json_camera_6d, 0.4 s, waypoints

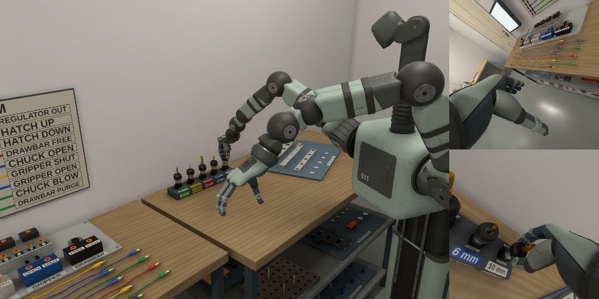R 3 35 1709, 3 94 34, -47 -28 84, 28, tips 13 19 104, 20 60 105, 6 59 105, -9 36 47. L 37 126 874, 3 94 35, 94 -14 30, 81, tips 13 10 103, 18 -89 104, 3 -89 105, -11 -90 102. Base. Camera 1579, -3 -94 -35
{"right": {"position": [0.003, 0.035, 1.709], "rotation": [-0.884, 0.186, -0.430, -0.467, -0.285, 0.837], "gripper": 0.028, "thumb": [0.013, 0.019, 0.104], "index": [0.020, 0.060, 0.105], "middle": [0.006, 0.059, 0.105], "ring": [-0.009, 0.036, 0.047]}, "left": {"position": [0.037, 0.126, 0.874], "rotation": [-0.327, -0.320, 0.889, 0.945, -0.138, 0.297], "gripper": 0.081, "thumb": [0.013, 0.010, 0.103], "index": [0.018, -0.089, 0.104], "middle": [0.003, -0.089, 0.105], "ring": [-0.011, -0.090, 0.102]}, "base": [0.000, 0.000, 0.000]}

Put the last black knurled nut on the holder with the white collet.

{"right": {"position": [0.002, 0.035, 1.709], "rotation": [-0.911, -0.107, 0.398, 0.411, -0.329, 0.851], "gripper": 0.012, "thumb": [0.015, 0.030, 0.102], "index": [0.019, 0.054, 0.104], "middle": [0.006, 0.055, 0.104], "ring": [-0.008, 0.036, 0.047]}, "left": {"position": [0.037, 0.127, 0.874], "rotation": [-0.327, -0.322, 0.889, 0.945, -0.138, 0.297], "gripper": 0.081, "thumb": [0.013, 0.010, 0.103], "index": [0.018, -0.089, 0.104], "middle": [0.003, -0.089, 0.105], "ring": [-0.011, -0.090, 0.102]}, "base": [0.000, 0.000, 0.000]}
